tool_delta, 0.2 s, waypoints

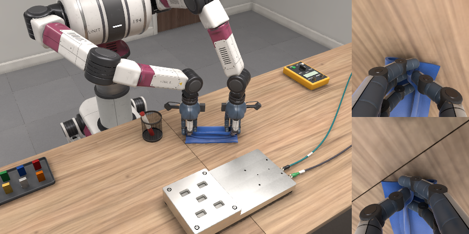R 45 895 1030, 0 100 0, 0 0 100, 3, tips 0 -8 144, 23 -8 143, 0 12 147, -23 0 145. L 218 894 1030, 0 100 -1, -1 -1 -100, 3, tips 0 10 144, 23 4 143, 0 -11 147, -23 2 145. Camera 920, -1 62 78, 100 1 0

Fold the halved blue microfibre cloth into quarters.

R500500501500500500497t500512494i500501500m500490497r500496498 L500500500500500500499t500513503i500500500m500511496r500504498
